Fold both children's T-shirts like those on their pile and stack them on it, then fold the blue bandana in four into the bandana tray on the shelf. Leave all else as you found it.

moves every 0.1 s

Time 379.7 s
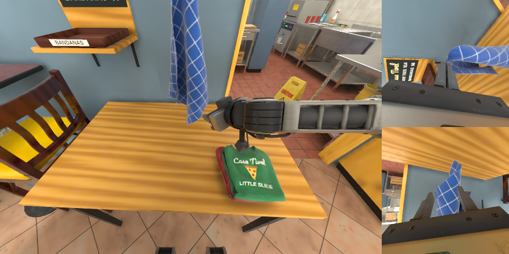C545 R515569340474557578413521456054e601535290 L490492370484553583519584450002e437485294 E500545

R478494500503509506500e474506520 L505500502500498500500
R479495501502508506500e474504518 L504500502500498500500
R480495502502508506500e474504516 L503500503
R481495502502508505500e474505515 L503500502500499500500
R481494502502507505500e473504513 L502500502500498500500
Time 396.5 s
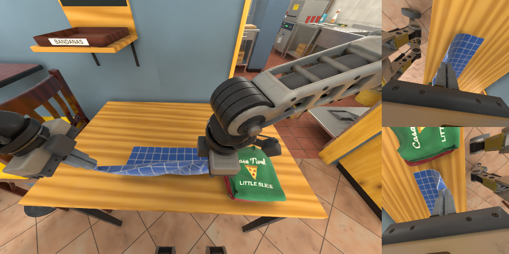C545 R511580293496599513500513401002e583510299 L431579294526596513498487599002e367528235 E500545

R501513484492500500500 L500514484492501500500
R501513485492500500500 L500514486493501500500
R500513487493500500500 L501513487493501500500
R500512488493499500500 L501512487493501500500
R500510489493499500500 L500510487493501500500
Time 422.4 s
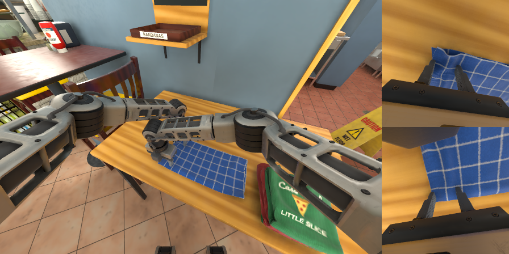C545 R470629325502600505592500461046e534552303 L484629352500600500592500460046e436545307 E500545

R501504500
hold
hold
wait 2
R501504500500500500493 L499503499499500500493
L500504499
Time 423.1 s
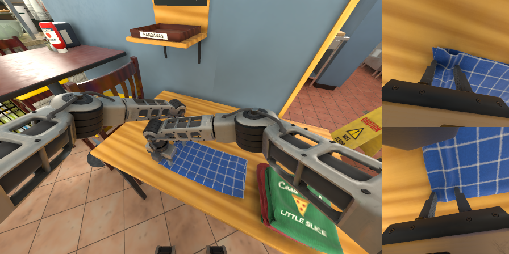C545 R469629325501600505592501461039e534552303 L483629352500600500592500460039e435545307 E500545

hold
hold
R501504500499500499497 L501504499500500500497
R502504500
R502504500500500499496 L501504499499500500496
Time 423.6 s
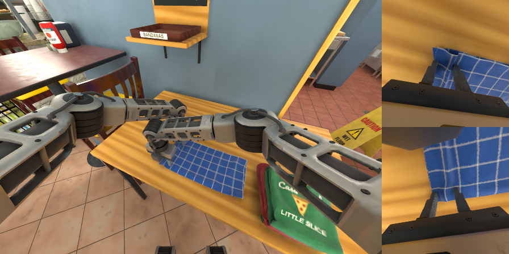C545 R470629325502600504592500461033e534552303 L484629352500600501592501460033e436545307 E500545

hold
R502504500500500500493 L501504499500500500495
hold
R503503500 L501504499499500499496
R503504500500500499497
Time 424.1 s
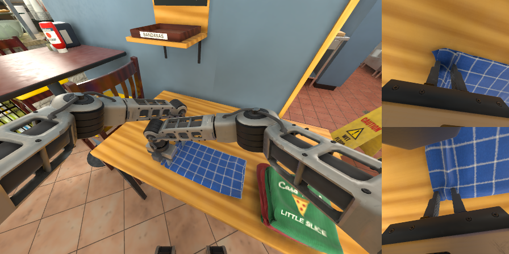C545 R470629325501600505592501461024e535552303 L484629352500600500592500460025e436545307 E500545

L501504499500500500497
L501504499500500500500
hold
hold
R502504500500500499493 L501504499499500500496
hold
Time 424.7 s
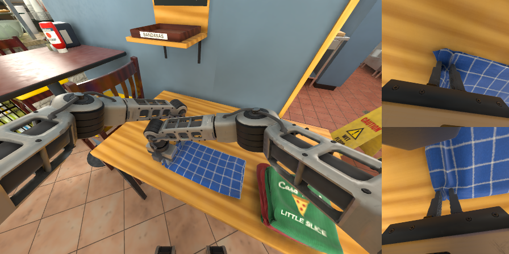C545 R470629325502600505592500461017e535552303 L484629352499600500592501460019e436545307 E500545

hold
R502504500500500500496 L501504499500500499494
L502504498
hold
L501504499
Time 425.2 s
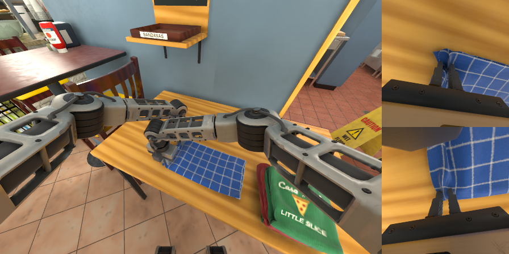C545 R470629325501600505592501461013e535552303 L484629352500600501592500461013e436545307 E500545

R502504500499500499495 L501504499499500500496
hold
hold
hold
R502504499500500499497 L501504499500500500496
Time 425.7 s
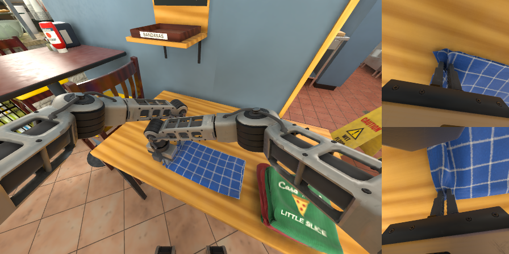C545 R470629325502600504592500461003e535552303 L485629352499600500592501461004e436545307 E500545

L502504499
R502504499500500500505 L502504499500500499503
hold
R501504499499500500495 L501504500499500500495
R501504499499500499500
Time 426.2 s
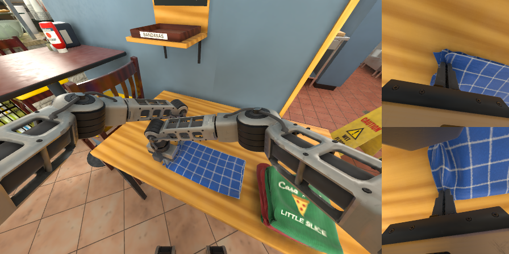C545 R471629325501600505592501461002e536552303 L485629352499600500592501461002e437545307 E500545

R502504499
L501504499
hold
hold
R501500499500500500500 L501500499
R501495499 L501496499500500500500
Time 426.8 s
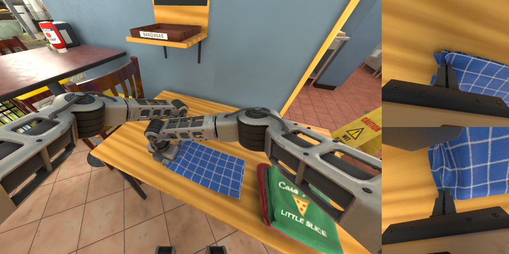C545 R471628325502600505592500461002e536552303 L485629351499600500592501461002e437545307 E500545

R501489499500500501500 L501489500501500501500
R500485499500500502500 L500484500
R500484499 L499483501501500501500
R499483500501500501500 L499484501
R499484500501500502500 L500484501500500502500
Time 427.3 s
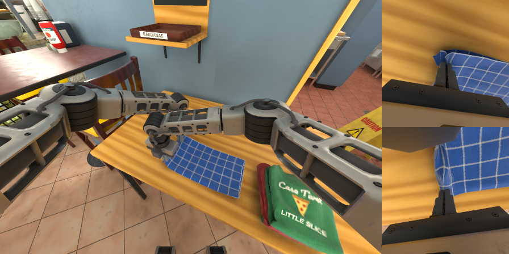C545 R471620325499600506592503461002e539547305 L485621351497600501592503461002e435540308 E500545

R499485499 L501485500500500502500
R500487499500500501500 L501487500501500501500
R500490499500500501500 L500490500501500501500
R500495500 L500494501
hold
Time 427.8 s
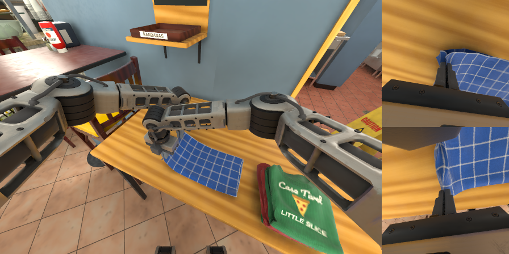C545 R471615325498600507592505461002e541544306 L485615351495600502592505461002e434536308 E500545

hold
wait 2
R500495499501500501500 L500495500501500501500
R500489499502500502500 L501489499502500501500
R501484499502500502500 L501485500503500502500
R501482499503500503500 L501483500503500503500
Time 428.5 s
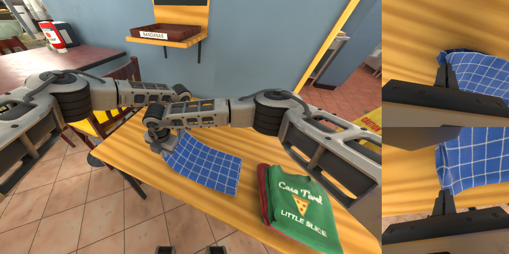C545 R471611324496599509592508461002e543542307 L485611351493600504592508461002e434533308 E500545

R501481499503500503500 L501481500503500503500
R501480499503500503500 L502480500503500503500
R500480500503500503500 L501480501503500503500
R500482500503500502500 L501481500503500503500
R500484499503499502500 L501483500502500502500
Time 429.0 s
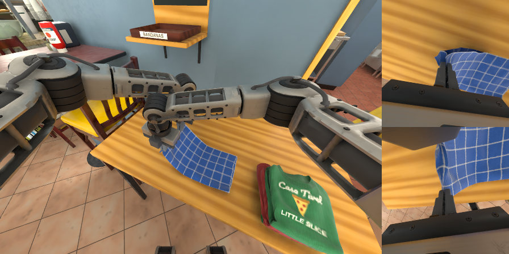C545 R472600324491598516591515462002e548536308 L486601351487599510591515461002e434526308 E500545

R501486499502499502500 L501487500502500502500
R501492500501500501500 L501493500
hold
L500500501
hold
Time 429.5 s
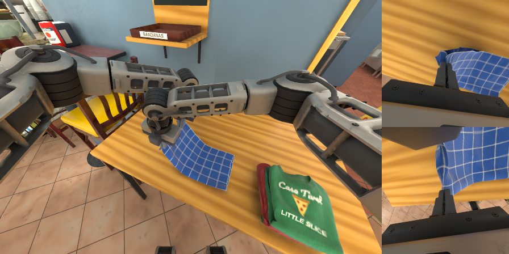C545 R472597324489598518591517462002e549534308 L486597351486598511591518462002e435524308 E500545

hold
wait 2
R503500498 L503500499501500500500
R507500496501500501500 L507500497
R510500495502500501500 L510500496502500500500
R511501495 L512500496502500500500
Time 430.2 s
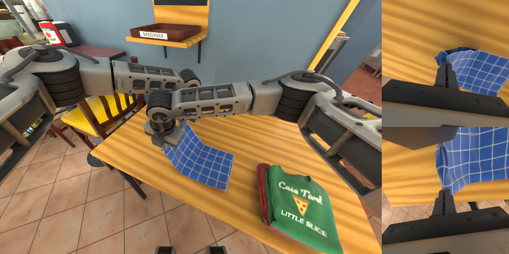C545 R475597323488597519591518462002e552534308 L488597350486598513591518462002e436524308 E500545

R512502494501500500500 L513500496502500500500
R513502494502500500500 L514501496502500500500
R513501493502500500500 L515502495502500500500
R514501493502500501500 L515502495503500500500
R515502492502500501500 L516502494
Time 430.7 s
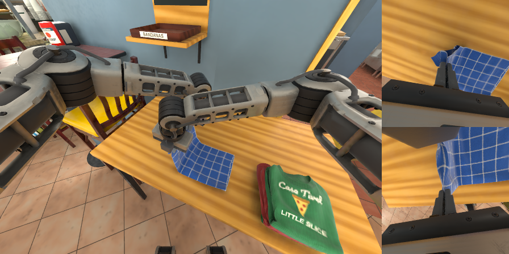C545 R482598320488597523591520463002e560534308 L496598347485598516590520462002e441524308 E500545

R517502491502500501500 L517503493503500501500
R518504490 L518505492503500501500
R519506490502500500500 L518506492503501500500
R519508490502500500500 L519507492503500500500
R520508490502500501500 L521509492503500500500
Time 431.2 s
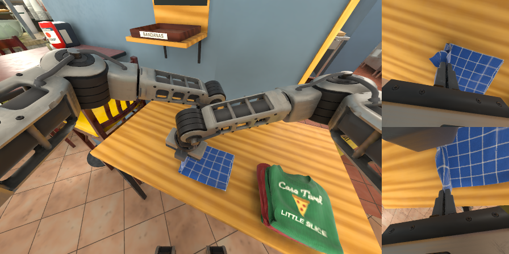C545 R492600315488595527590522464002e569534306 L505600342484597521590523463002e449525308 E500545

R520510490502500501500 L521510493e520502497
R519511491502500501500 L520511493502500500500e521504497
R519512491502500500500 L519511494503500500500
R518512491 L518512494503500500500
R518514492501499500500 L518514494
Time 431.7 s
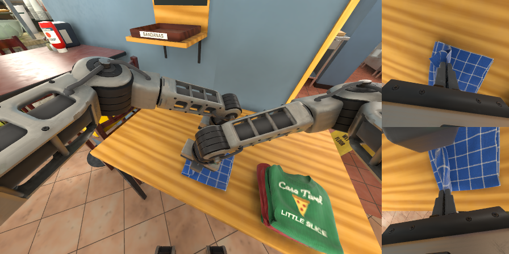C545 R502606311487594531590524464002e579537303 L516606338484596524590524464002e460528306 E500545

R517515493 L518515494502500500500
R516516493501500500500 L516516495
R515515493501500500500 L514515495502501500500
R513515493501500500500 L512515496502501500500
R511514494501500500500 L511514497
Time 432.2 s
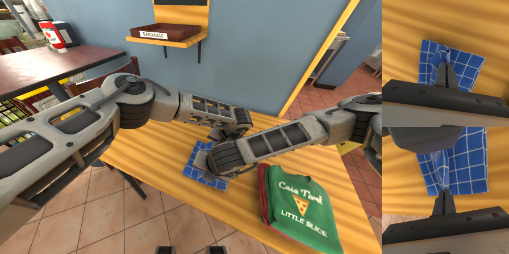C545 R511614308487594533590525465002e586542299 L524614335483595527590526464002e469534303 E500545

R510513495 L509513498e508514495
R509512495 L508513497502500499500e504516496
R507512495501500500500 L507512498e504513496
R506513495 L507511498e505511495
R506511496 L506510498e507511496
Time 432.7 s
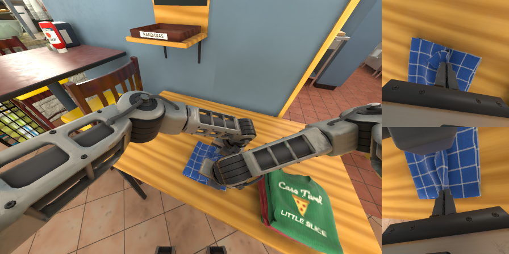C545 R516621306487593535590525465002e590546297 L528621333484595528590526464002e473542301 E500545

R506510497 L505509499e504511496
R505509497 L504508499e502510496
R504507497 L503507500e501509496
R502505498 L502505500501500500500
R500502499500500500500
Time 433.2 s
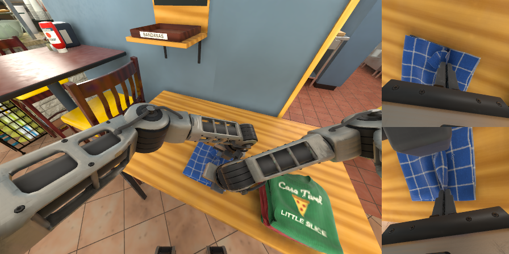C545 R518625305487593535590526465002e592548295 L530625332484595528590526464002e474547299 E500545

hold
hold
hold
R501499498499500498514 L500499500500500498514
R501497497499500497507 L501497500499500497507
